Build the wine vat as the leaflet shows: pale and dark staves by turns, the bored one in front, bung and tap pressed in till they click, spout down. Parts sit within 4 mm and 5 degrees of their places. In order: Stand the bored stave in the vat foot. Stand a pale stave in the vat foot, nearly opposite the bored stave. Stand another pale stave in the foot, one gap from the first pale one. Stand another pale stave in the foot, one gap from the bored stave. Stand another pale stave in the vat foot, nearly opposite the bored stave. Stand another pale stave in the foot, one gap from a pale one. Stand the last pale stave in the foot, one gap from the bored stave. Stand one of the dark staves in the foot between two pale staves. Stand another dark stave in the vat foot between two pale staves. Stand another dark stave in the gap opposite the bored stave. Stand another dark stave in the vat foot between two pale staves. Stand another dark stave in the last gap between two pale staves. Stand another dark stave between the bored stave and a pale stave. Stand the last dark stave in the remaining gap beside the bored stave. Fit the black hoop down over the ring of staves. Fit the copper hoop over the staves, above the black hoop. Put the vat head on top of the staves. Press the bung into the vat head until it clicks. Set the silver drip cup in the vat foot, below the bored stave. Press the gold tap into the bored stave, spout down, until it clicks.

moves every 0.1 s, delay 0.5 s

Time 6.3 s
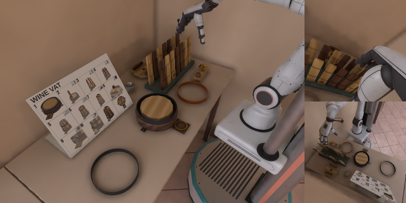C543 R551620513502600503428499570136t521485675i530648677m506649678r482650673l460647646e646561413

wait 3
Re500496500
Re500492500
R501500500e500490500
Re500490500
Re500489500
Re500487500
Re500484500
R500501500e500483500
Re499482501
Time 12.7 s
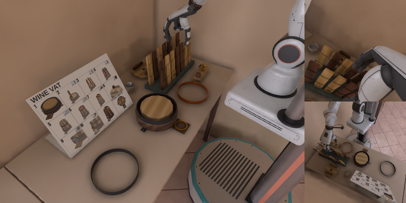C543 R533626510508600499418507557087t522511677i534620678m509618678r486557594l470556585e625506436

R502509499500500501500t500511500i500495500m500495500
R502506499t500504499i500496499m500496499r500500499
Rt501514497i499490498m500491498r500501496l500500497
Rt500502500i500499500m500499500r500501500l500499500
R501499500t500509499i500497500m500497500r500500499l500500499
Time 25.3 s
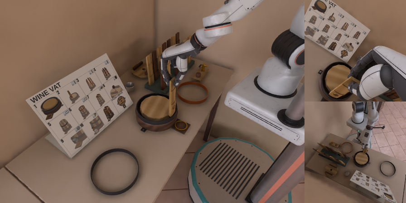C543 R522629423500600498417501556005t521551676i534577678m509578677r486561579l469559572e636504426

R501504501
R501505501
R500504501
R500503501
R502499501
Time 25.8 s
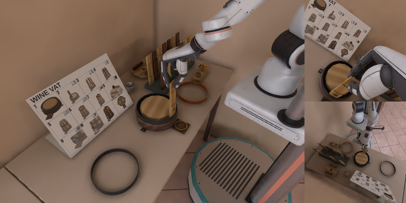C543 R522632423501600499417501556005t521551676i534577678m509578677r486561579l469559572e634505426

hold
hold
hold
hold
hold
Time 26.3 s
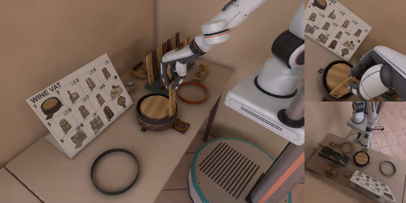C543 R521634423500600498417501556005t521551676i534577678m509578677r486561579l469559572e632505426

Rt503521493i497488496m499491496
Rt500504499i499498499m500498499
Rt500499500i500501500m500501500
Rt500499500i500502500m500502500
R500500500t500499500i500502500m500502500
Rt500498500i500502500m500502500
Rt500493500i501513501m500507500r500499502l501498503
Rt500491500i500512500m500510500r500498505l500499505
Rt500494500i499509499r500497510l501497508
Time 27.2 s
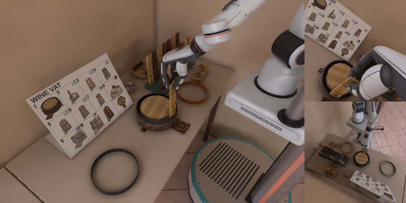C543 R522634423500600498417501556009t521549677i534578679m509580678r486561579l469559572e632505426

Rt500499500r500500507
Rr500499504l500500504
Rr500500503l500500502
R501498501t500497500i500504500m500504500r500500503l500500502
R502495501r500500503l501499503
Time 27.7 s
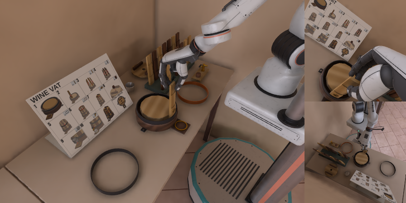C543 R522634423500600498417501556027t521541677i535590679m509589678r486559583l469558576e632505426

R501491501r500500503
R501488501r500499502
R500485501t501499500
R501483502
R501484502
R501486501
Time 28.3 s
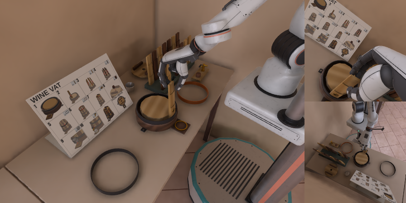C543 R522633423500600498417501556034t521539677i534595678m509594678r486558592l469556583e633505426

R502489501
R502491501
R501494501
hold
R501499500
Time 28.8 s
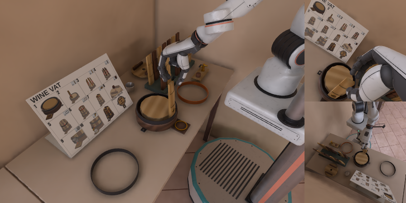C543 R522625424500600498417501556036t521538677i534595678m509595678r486557594l470556584e638505427

hold
hold
R500503501
R500506501
R500511500501500499500
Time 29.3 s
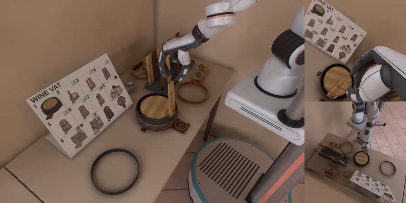C543 R522622424500600498417501556036t521538677i534595678m509595678r486557594l470556584e641505427

R500514499501499499500
R500516499501499499500
R500516499501500499500
R500514499
R500511499501500500500
R500508500
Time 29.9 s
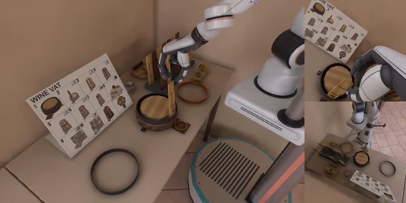C543 R522624424501600499417502556036t521538677i534595678m509595678r486557594l470556584e639505427

R500505501
hold
R501500501500500500500
hold
hold
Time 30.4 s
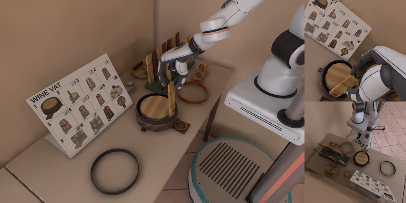C543 R521633423503600501417502556036t521538677i534595678m509595678r486557594l470556584e631505425

Rt500505500i500496500m500495500
hold
Ri500496500m500495500
Rt500504500i500495500m500495500
Rm500495500
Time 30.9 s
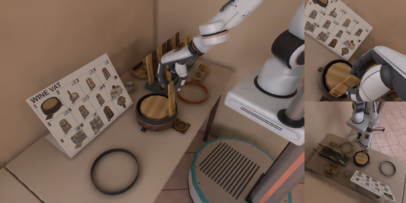C543 R521634423503600501417502556036t521538677i534595678m509595678r486557594l470556584e630505425

Rt500504500i500495500m500495500
Rt500504500i500495500m500495500
Rt500504500i500495500m500495500
Rt499504500i500495500m500495500
Rt499504500i500495500m500495500
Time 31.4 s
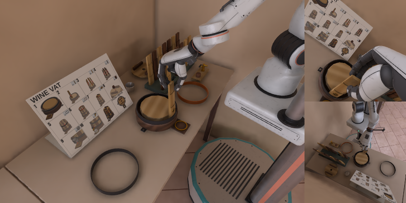C543 R521634423503600501417502556023t522544677i534589678m509588678r486557594l470556584e630505425

Rt499500500i500495500m500499500
Rt500499500i500495500
hold
Rt501515496i499495498m500493497r500500498l500500499
Rt503529490i497490495m499487494r500500496l501500496
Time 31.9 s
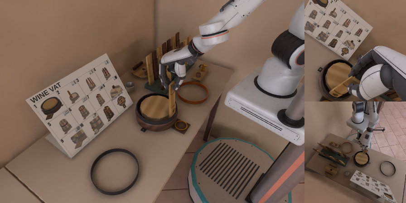C543 R521634423503600501417502556011t521549677i534582678m509581678r486557594l470556584e630505425

Rt504538485i496485493m499483492r500500496
Ri496484493r500500496l501501496
Rt504534486i496483493m499483492r500500496l501501496
R500498501r500501496
R500497501i497483493r500501496l500501497
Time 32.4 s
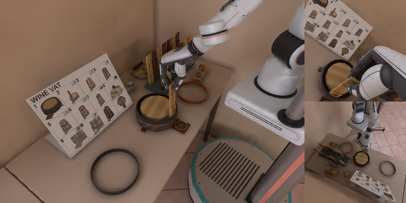C543 R521634423503600501417502556007t521550677i534578678m509579678r486557592l470556584e630505425

Rr500501496l500501497
R501497501
Rm498483491r499501497l500501497
hold
Rr499502498
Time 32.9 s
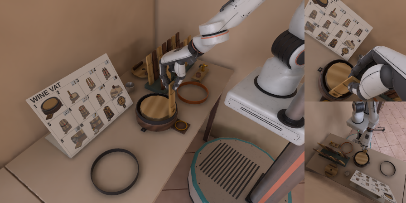C543 R521634423503600501417502556005t521552676i533578678m509578678r486557586l471557577e630505425

Rr500502498l500501499
R501499500500499500500
R502500500
R503500500501499501500
R503500500501499501500
R502499500501499501500
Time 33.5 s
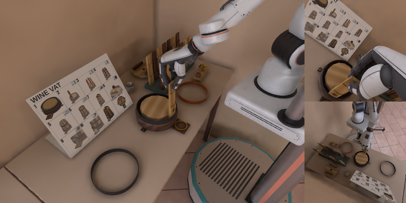C543 R521633423503600501417502556005t521552676i534578678m508578678r486559581l469559573e630505425

R502499500501498501500
hold
R502500501
hold
hold
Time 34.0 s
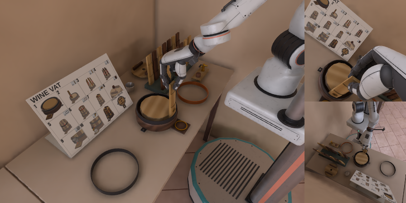C543 R521634423502600502416501554005t521552676i534578678m508578678r486560580l469560572e631505425

hold
hold
R501499501
R501499501501500501500t503534486r499501499
R502499502
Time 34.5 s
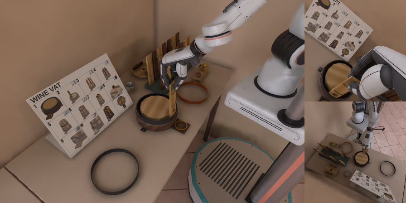C543 R522634423502600503415500553005t521552676i534578678m508578678r486560580l469560572e631505425

R502499501500500501500
R501500501
R501501501
R501501501
hold
R501501501
hold
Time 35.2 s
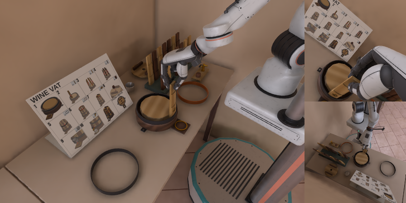C543 R522634423500600504415498553005t521552676i534578678m508578678r485560579l469560572e632505425

R501499501
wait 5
Rt501526491i497487495m500487494
Rt500509497i499496498m500495498
Rt500499500i500501500m500501500
Rt500499500i500501500
Rt500499500i500502500m500502500
Rt500498500i500502500m500502500
Rt500495500i500507500m500506500r500499502l500499502
Rt500490500i500510500m500511500r501496504l500500504
Rt500493500r500498509l500498505
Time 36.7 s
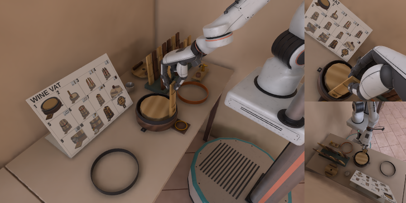C543 R522634423500600504415498553007t521551676i534579678m508579678r485560579l469560572e632505425

Rt500497500i500505500m501505500r500499506l501497508
Rr500500504
Rr500500503l500500504
Rt500498500i500502500m500502500r500500503l501500503
R500496501t500497500i500504500m500504500r500500503
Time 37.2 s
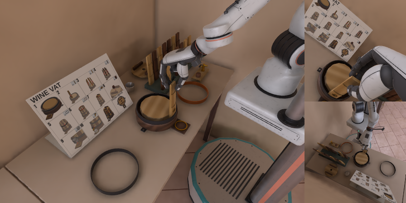C543 R522634423500600504415498553025t521542677i534589678m508589678r486558583l468559575e632505425

R500491501i500503500r500500503
R501487501r500500503
R502485500l500499501
R501484500
R501485500
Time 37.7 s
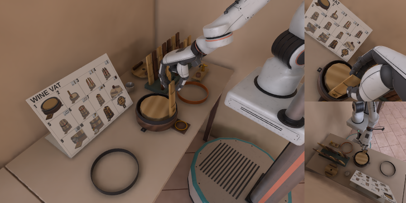C543 R522634423500600504415498553031t521540677i534592678m509592678r486557590l469556583e632505425

R501486499
R501488499
R501490500
R500493501
hold
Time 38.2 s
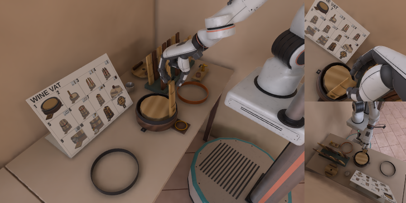C543 R522627423500600504415498553035t521538677i534595678m509595678r486557594l470555585e637505426

hold
hold
hold
R501499507
R501499514
